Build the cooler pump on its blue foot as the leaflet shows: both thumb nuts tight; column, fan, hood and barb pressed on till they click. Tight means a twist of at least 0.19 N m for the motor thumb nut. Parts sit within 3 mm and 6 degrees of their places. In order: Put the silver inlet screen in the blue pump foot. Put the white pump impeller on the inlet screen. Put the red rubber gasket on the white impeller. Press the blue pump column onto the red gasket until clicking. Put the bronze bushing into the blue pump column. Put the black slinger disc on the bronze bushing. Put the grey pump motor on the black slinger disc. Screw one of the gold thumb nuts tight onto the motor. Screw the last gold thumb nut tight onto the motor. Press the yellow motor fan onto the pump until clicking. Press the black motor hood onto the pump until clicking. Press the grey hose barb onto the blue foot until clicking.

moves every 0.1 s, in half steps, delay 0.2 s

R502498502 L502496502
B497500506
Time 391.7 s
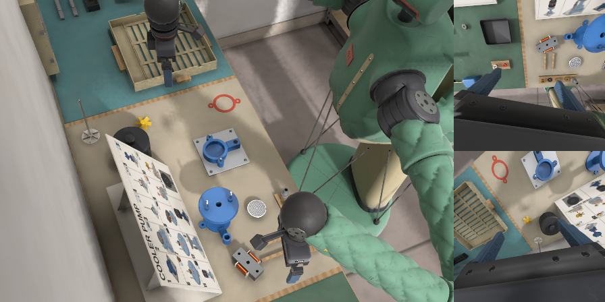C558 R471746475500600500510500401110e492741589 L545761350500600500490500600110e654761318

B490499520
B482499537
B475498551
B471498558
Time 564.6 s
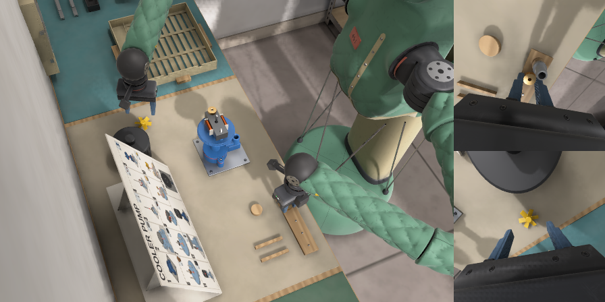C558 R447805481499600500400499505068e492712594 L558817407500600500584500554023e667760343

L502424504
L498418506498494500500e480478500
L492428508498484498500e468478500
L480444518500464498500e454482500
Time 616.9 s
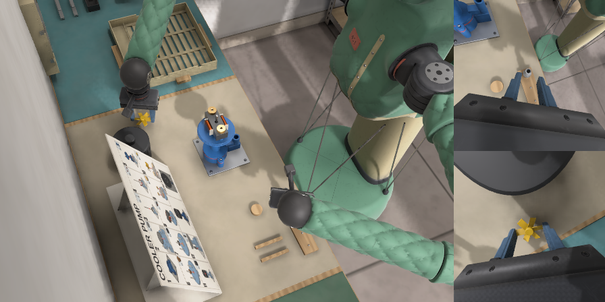C558 R448813481500600500400500506053e491716593 L556799410508579561599500487032e674761344

R570416466e518456474
R574414466e520454472
R574416470e520458474
R576416474
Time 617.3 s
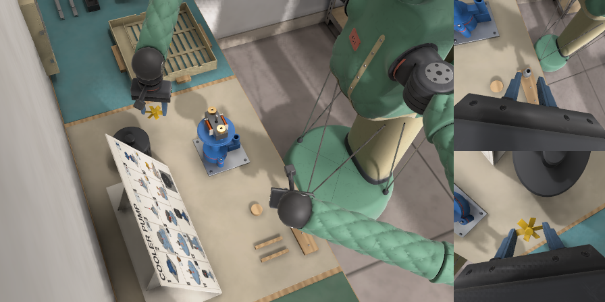C558 R460796475499600500400499506053e495706592 L556799410508579561599500487032e674761344

R574418474
R574416468
R574418464
R574424464e524462460
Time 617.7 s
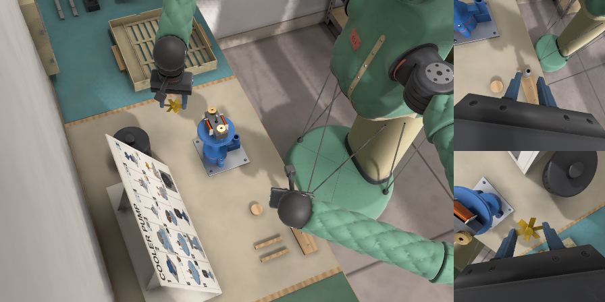C558 R476778468499600500400499506053e501695590 L556799410508579561599500487032e674761344

R582440462e524466454
R588462460e520476450
R580490464e512490452
R560512474
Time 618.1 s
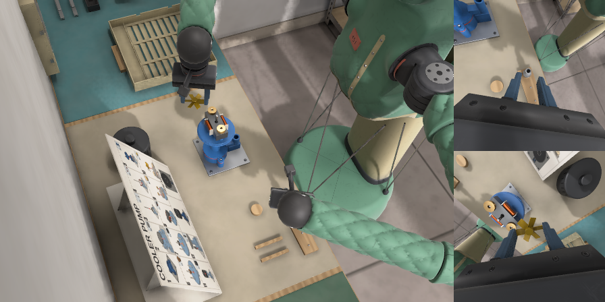C558 R492763460499600500400499506053e507685585 L556799410508579561599500487032e674761344

R532528488
R512530496
R502518502
R502504504
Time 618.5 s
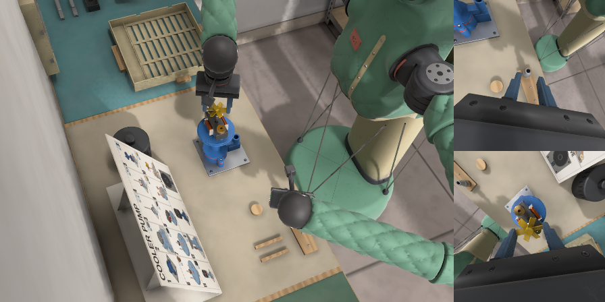C558 R505765454499600501400499506053e509683578 L556799410508579561599500487032e673761344

hold
hold
hold
hold
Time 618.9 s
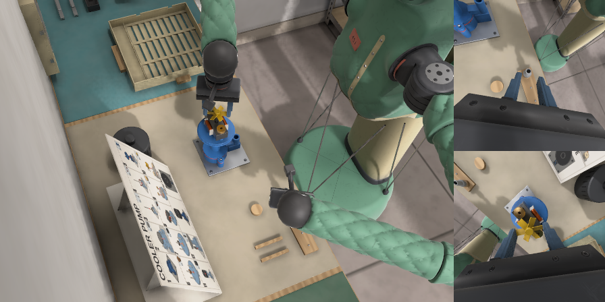C558 R505768454500600500400500506053e509684578 L556799410508579561599500487032e674761344

hold
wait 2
R502500504
R500502504500502500500
R500506504500510500500
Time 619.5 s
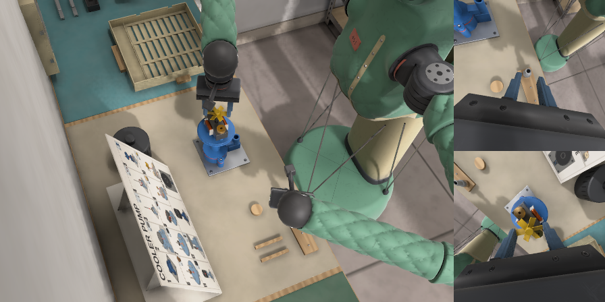C558 R505768454500600500400500506053e509684578 L556799410508579561599500487032e673761344

R502506502498518500500
R502506502498522500500
R502506502500524500500
R502508502500524500500
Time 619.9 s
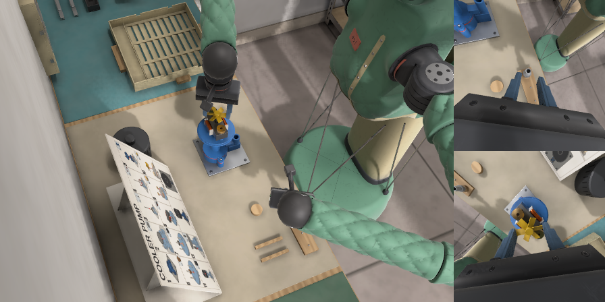C558 R505769454500600500401500515053e509684578 L556799410508579561599500487032e673761344

R502508502500524500500e504496478
R502508502500524500500e506496478
R504510502500522500500e502502480
R502512502500514500500
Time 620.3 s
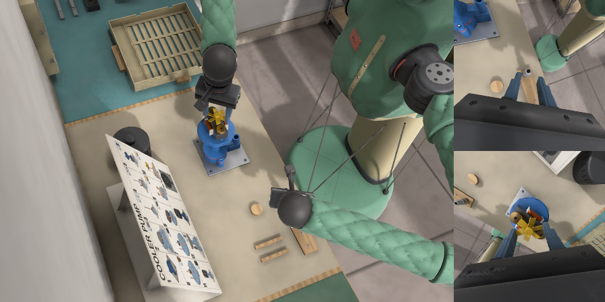C558 R505771454500600500405500532053e510682577 L556799410508579561599500487032e674761344

R500498502500492500500
hold
hold
hold
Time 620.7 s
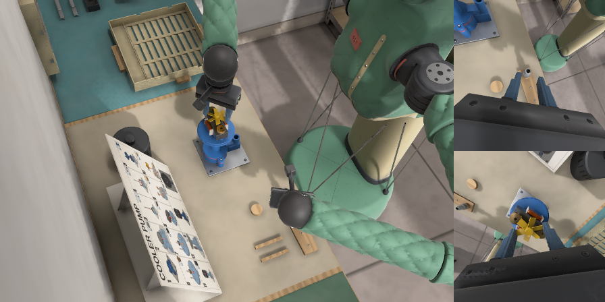C558 R505771454499600501406499535053e511681576 L556799410508579561599500487032e673761344

hold
hold
R502498502498500500515
R502498504498500500512
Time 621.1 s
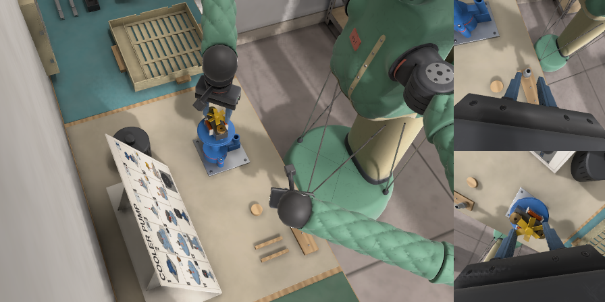C558 R505771454499600501406499535053e511681576 L556799410508579561599500487032e673761344

hold
hold
R502496502
hold
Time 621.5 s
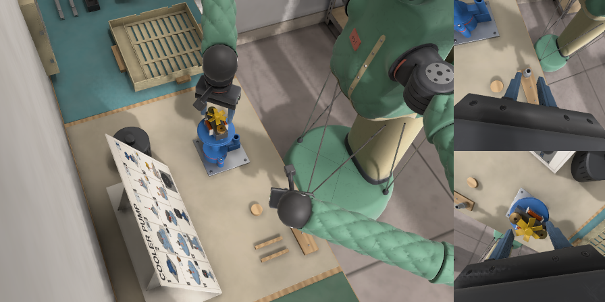C558 R505771454499600500406499535065e511681576 L556799410508579561599500487032e673761344

hold
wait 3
R500482502
R496464502500498500500
R476452498500494500500
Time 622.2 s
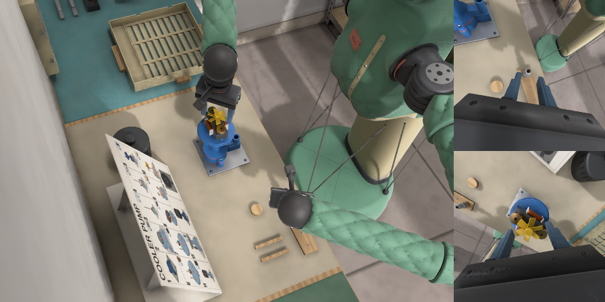C558 R505771454499600500406499535065e511681576 L556799410508579561599500487032e673761344

R450450492500488500481
R422464490500482500500e482528476
R400484489500478500500e474542470
R394512489500476500500e466556466
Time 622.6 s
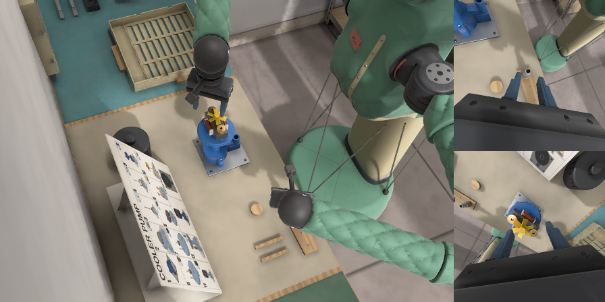C558 R498762452499600500404499529065e511681577 L556799410508579561599500487032e673761344

R402534489500476500500e464566462
R406546487500476502500e466570458
R406548487498476502500e468574454
R404550487498476502500e470576450
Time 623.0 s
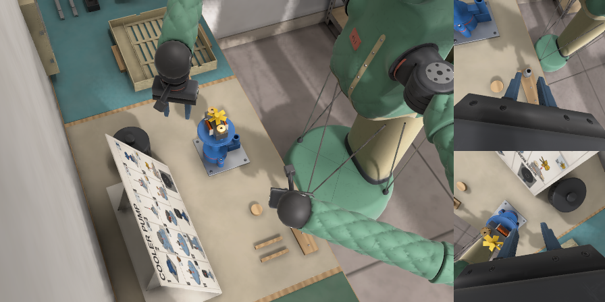C558 R476766449500600500401500512046e505690573 L556799410508579561599500487032e673761344

R404552487498476500500e474576446
R410550488500476500500e476576442
R418546492500478502500e480574446
R440534496498484502500e488558454
